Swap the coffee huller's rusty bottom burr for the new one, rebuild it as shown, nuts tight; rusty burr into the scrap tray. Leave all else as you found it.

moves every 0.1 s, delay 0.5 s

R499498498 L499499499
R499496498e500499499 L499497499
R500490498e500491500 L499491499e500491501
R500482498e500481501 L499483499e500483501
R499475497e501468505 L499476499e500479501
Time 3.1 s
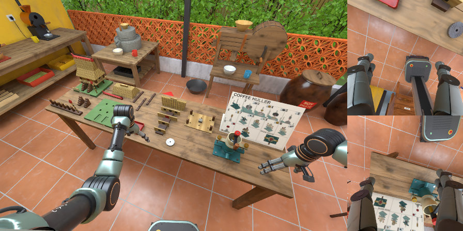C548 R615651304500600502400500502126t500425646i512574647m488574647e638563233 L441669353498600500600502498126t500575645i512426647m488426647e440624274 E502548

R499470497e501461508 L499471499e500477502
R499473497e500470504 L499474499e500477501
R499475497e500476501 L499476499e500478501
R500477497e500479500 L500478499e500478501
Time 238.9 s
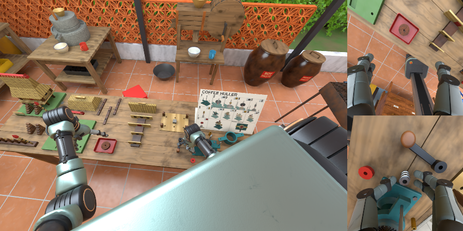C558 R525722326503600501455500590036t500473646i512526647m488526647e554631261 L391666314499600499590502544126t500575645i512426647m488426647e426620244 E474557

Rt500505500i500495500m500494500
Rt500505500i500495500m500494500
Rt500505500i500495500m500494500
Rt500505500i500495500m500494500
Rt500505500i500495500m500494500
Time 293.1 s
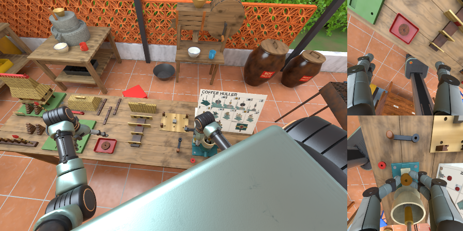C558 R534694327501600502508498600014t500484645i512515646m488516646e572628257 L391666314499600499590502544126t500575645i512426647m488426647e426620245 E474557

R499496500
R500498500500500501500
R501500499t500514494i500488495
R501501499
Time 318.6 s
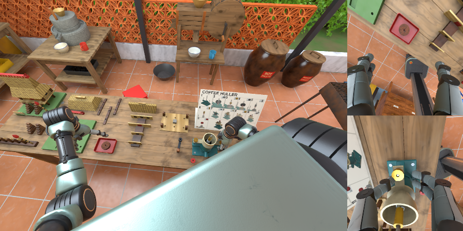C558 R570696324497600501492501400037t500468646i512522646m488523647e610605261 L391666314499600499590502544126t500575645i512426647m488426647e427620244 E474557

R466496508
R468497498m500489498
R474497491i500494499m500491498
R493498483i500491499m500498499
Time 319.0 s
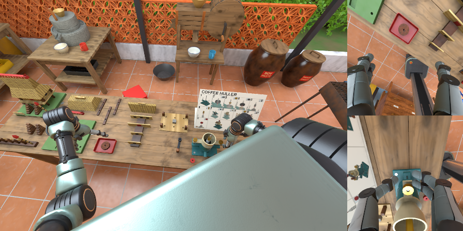C558 R576697329497600500492500400029t500477645i512523646m488524647e612601266 L390665314498600499590502544126t500575645i512426647m488426647e425620245 E474557

R510499478i500496500
R524499483i500499500
R531500491
R531501501i500501500
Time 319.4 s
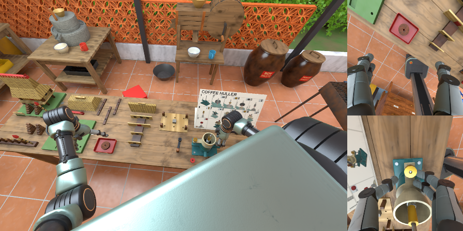C558 R565696331497600500492500400033t500476645i512528647m488524647e604610265 L390666315498600499590502544126t500575645i512426647m488426647e426620245 E474557

R524500508t500507499m500501501
R512498508
R503498503t500501500
hold
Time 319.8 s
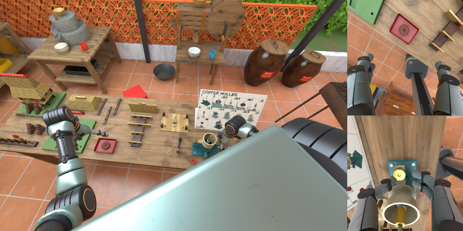C558 R570696325497600501492501400034t500471646i512522646m488522646e609605261 L391666314499600499590502544126t500575645i512426647m488426647e426620244 E474557

Rt500499500
hold
hold
R495499508
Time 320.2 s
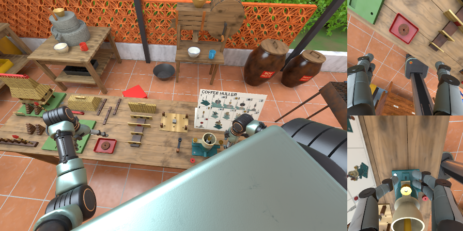C558 R578696327497600500492500400029t500477646i512523646m488523647e614599266 L390666314498600499590502544126t500575645i512426647m488426647e426620244 E474557

R488500515
R477500513
R468500505m500495499
R468499496m500490498
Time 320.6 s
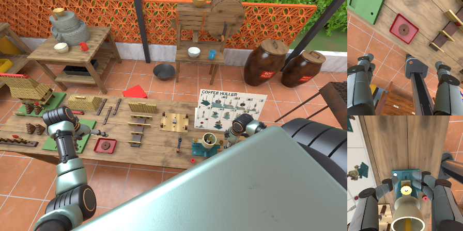C558 R578696327497600500492500400030t500476646i512523646m488524647e614599266 L390666314499600499590502544126t500575645i512426647m488426647e426620245 E474557

R475499488m500492498
R492500482i500493499m500498499
R509500479i500497500
R524499485i500499500
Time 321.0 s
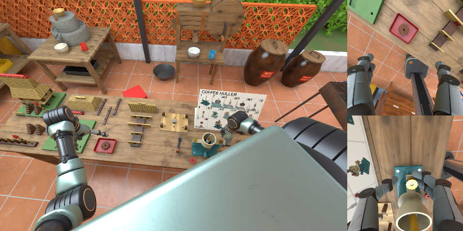C558 R571697331497600499492499400035t500476646i512524647m488531648e609605267 L390665315498600499590502544126t500575645i512426647m488426647e425620245 E474557

R530499494m500501501
R532500502
R522499509t500508498
R505498516t500504499
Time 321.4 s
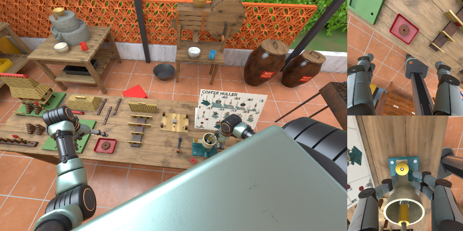C558 R566697326498600500492500400030t500476646i512523647m488522646e605610261 L391666314499600499590502544126t500575645i512426647m488426647e427620244 E474557

R489498517t500501500
R476498513
R468498508m500497499
R470498498m500491498
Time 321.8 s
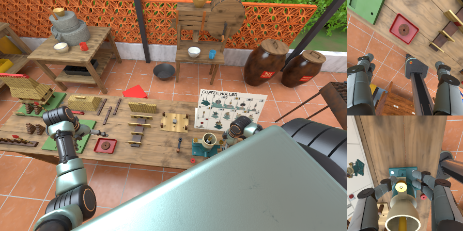C558 R576697325497600500492500400032t500474646i512523647m488523647e613601263 L390666314499600499590502544126t500575645i512426647m488426647e426620244 E474557

R474498490
R493500482i500493499m500498500
R510500479i500497499m500501500
R523499485i500499500m500501500
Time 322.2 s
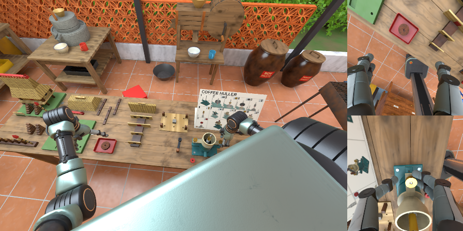C558 R571697331498600499492499400034t500476645i512524647m488530648e608606266 L390666315498600499590502544126t500575645i512426647m488426647e426620245 E474557

R530498493
R531499503i500501500
R523500510t500507498
R507500517
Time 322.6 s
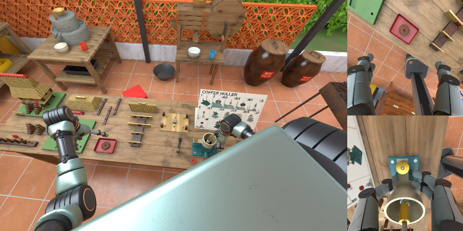C558 R565697326498600500492500400030t500476646i512523647m488522647e604611261 L391666314499600499590502544126t500575645i512426647m488426647e427620244 E474557

R490500519t500501500
R475499513
R466498507m500495499
R468498497m500489498
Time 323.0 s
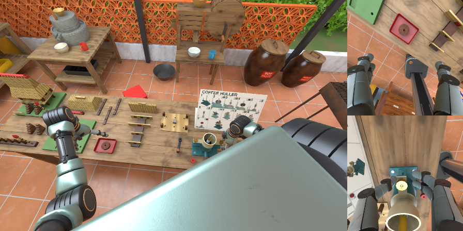C558 R576696325497600500492500400031t500474646i512523647m488523647e613601263 L390666314499600499590502544126t500575645i512426647m488426647e426620244 E474557

R475498489i500494499
R493499481i500492499m500498500
R510498478i500497500
R525498484i500499500m500501500
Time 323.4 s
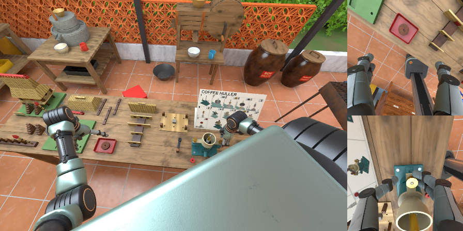C558 R571697332498600499492499400035t500476645i512525647m488531648e608606267 L390665315498600499590502544126t500575645i512426647m488426647e425620245 E474557

R532499493m500501500
R535501503
R527502511t500508498
R506500518t500503499
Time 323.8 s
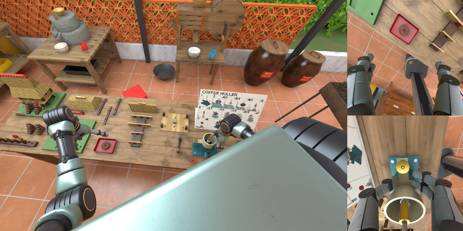C558 R565696326498600500492500400029t500476646i512523647m488522646e604611261 L391666314499600499590502544126t500575645i512426647m488426647e427620244 E474557

R488499519
R474498512
R463497505t500499500
R463497496m500490499
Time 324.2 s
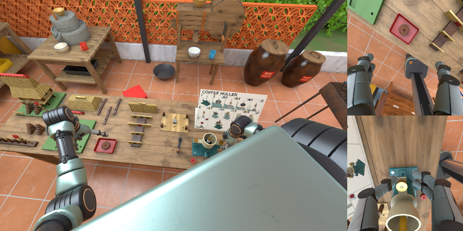C558 R577697325497600500492500400031t500475646i512523647m488523646e613600264 L391666314499600499590502544126t500575645i512426647m488426647e426620244 E474557

R471497487m500489498
R492499481m500496500
R508500479m500499500
R524500484m500502500
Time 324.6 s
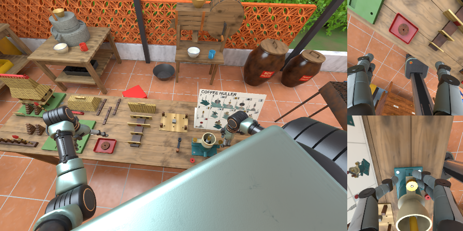C558 R571697332497600499492499400034t500476645i512523647m488532648e608605267 L390665315498600499590502544126t500575645i512426647m488426647e425620245 E474557

R532501493
R534502502t500504499m500501500
R527501508t500509499
R513498508
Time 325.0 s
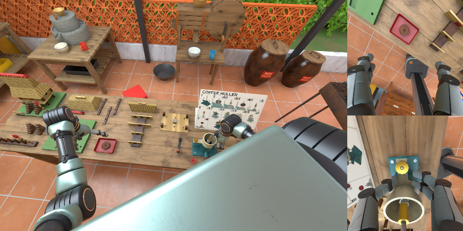C558 R565696325498600500492500400030t500476645i512523647m488521646e605610261 L391666314499600499590502544126t500575645i512426647m488426647e427620244 E474557

Rt500501500
hold
hold
hold
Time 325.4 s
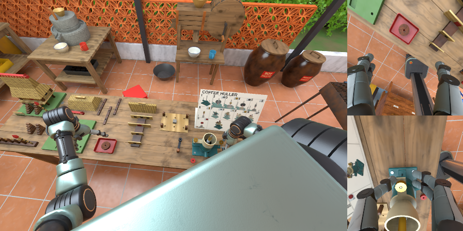C558 R576697325497600500492500400032t500474646i512523647m488523646e613601263 L391666314499600499590502544126t500575645i512426647m488426647e426620244 E474557

hold
R494500507
R486501514
R476501512
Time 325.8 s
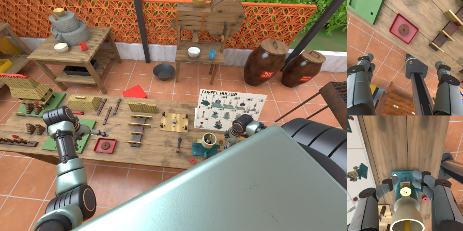C558 R578697327497600500492500400030t500476645i512523647m488523646e614599265 L390666314499600499590502544126t500575645i512426647m488426647e426620245 E474557

R468500506
R469498497m500492499
R469497489
R486498483m500498500
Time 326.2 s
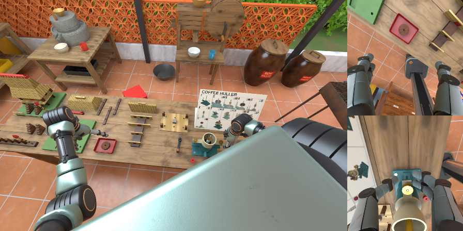C558 R576697329497600500492500400030t500476645i512523647m488523647e612601266 L390665314498600499590502544126t500575645i512426647m488426647e426620245 E474557

R505498481
R523499485
R532500492
R534501501
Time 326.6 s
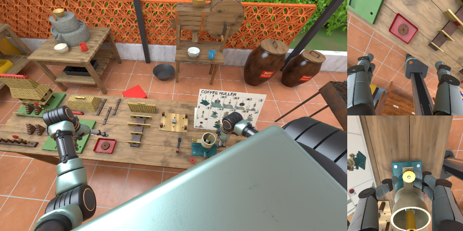C558 R565698330497600500492500400031t500476645i512524647m488524647e603610264 L390665315498600499590502544126t500575645i512426647m488426647e425620245 E474557

R528501507t500508499
R513499508
R501498503t500501500
R488497501
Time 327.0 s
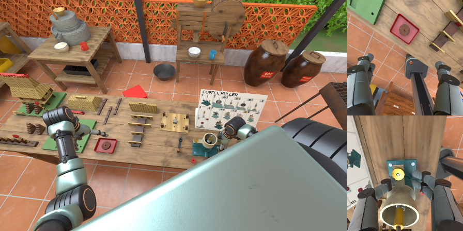C558 R570697324497600501492501400035t500471647i512523647m488523647e609606260 L391666314499600499590501544126t500575645i512426647m488426647e427620244 E474557

R480497501
R481498501
R487499500
R494499499
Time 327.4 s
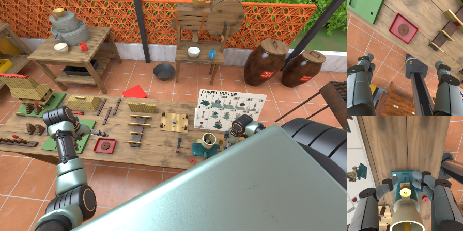C558 R578698327497600500492500400029t500477646i512523647m488523647e613600265 L390665314498600499590502544126t500575645i512426647m488426647e425620244 E474557

hold
hold
hold
R501487499501503500500
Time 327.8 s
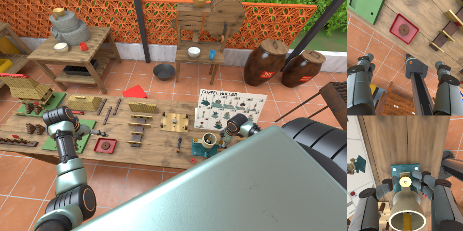C558 R571697327497600500492500400030t500476646i512523647m488523647e610605264 L390666314499600499590502544126t500575645i512426647m488426647e426620244 E474557

R501475497501507500500
R499474490500518500500
R497481483499529500500
R494483482500533500500
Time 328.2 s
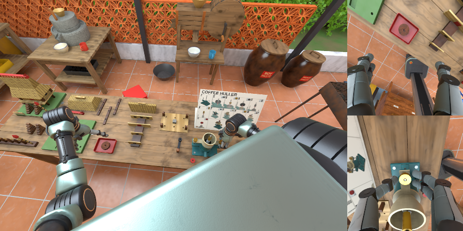C558 R570697327497600500492500400030t500476646i512523647m488523647e608606263 L390666314499600499590502544126t500575645i512426647m488426647e426620244 E474557

R491483483500535500500
R487484484500536500500
R484485485500535500500
R482488487500534501500
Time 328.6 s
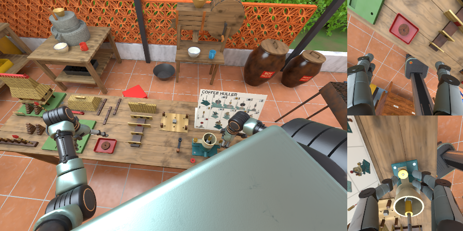C558 R570688325498600501472501404030t500476646i512523647m488523647e615598266 L390666314499600499590502544126t500575645i512426647m488426647e426620244 E474557

R480491490500535501500
R478493493500535500500
R475494496500535500500
R476496498500534500500
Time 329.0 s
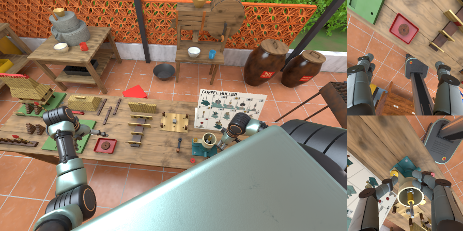C558 R567682318499600502428501431030t500476646i512523647m488523647e619591267 L390666314499600499590502544126t500575645i512426647m488426647e426620245 E474557

R476497500500535500500
R477500503500535500500
R479503505500534500500
R480505506500535500500
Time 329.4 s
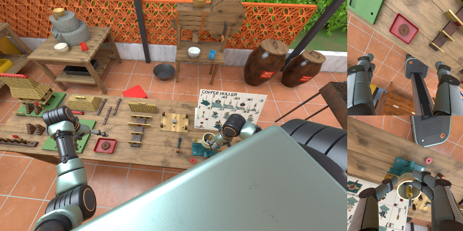C558 R559678315500600503403500476030t500476646i512523647m488523647e615598261 L390666314498600499590502544126t500575645i512426647m488426647e426620245 E474557

R480506508500535500500
R481508510500535500500
R482509511500534500500
R484511512501534500500
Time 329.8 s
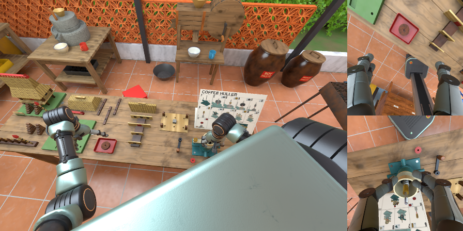C558 R550678315501600503404500528030t500476646i512523647m488523647e601613254 L390666314499600499590502544126t500575645i512426647m488426647e426620245 E474557

R487512514501535500500
R490513514500535500500
R493513514500533500500
R495512513501529500500
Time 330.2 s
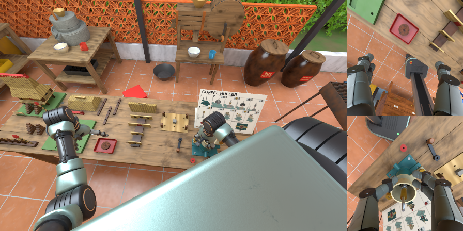C558 R541681318502600501431500572030t500476646i512523647m488523647e585623252 L391666314499600499590502544126t500575645i512426647m488426647e426620245 E474557

R497509511501523500500
R499505507500515500500
R501503503500508500500
R501501501
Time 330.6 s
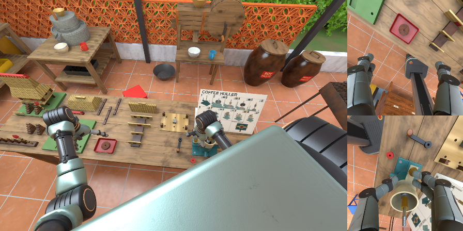C558 R535687323503600500477501597030t500476646i512523647m488523647e574627255 L391666314499600499590502544126t500575645i512426647m488426647e426620245 E474557

R500500499501501500500
R500499499
hold
hold
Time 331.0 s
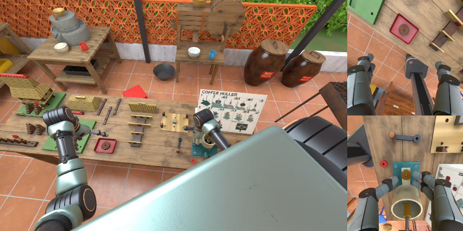C558 R534691327503600499507501600030t500476646i512523647m488523647e570628259 L391666314499600499590502544126t500575645i512426647m488426647e426620244 E474557

hold
R501506499
R502512500
R502512499
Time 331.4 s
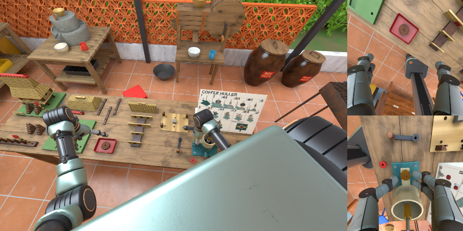C558 R534691328503600500509500600030t500476646i512523647m488523647e570628259 L391666314499600499590502544126t500575645i512426647m488426647e426620244 E474557

R500509498
R493505491
R489501486
R504499488
R520500493m500495499
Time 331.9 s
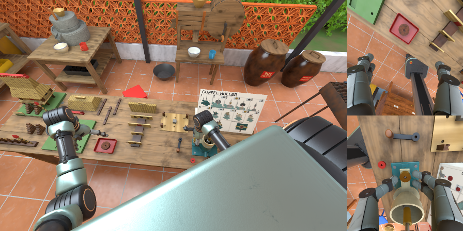C558 R534695328503600500508500600030t500476646i512523647m488523647e569629259 L391666314499600499590502544126t500575645i512426647m488426647e426620244 E474557

R527500502m500492498
R526501510
R510500516i500493499m500499500
R492498519i500498500
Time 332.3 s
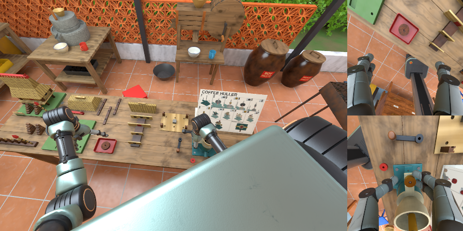C558 R532697325503600500509499600033t500476646i512523647m488529648e566629256 L390666314499600499590502544126t500575645i512426647m488426647e426620244 E474557

R475498512
R467499503
R464498493
R469498488
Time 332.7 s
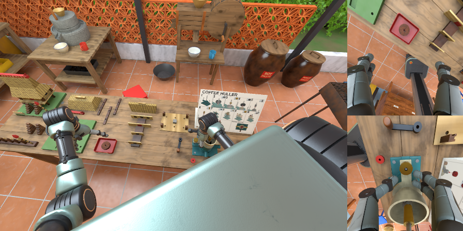C558 R541697328503600500508500600030t500476646i512524647m488522646e576627258 L391666314499600499590502544126t500575645i512426647m488426647e426620244 E474557

R491499481
R510500480
R526499485
R534500491m500497499
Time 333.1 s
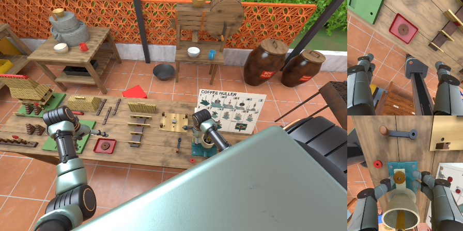C558 R531697331503600499508501600034t500471647i512522647m488523647e566629263 L390665314498600499590502544126t500575645i512426647m488426647e425620245 E474557

R534501500m500490498
R528501510m500489497
R512500516i500494498m500496499
R492498520m500499500
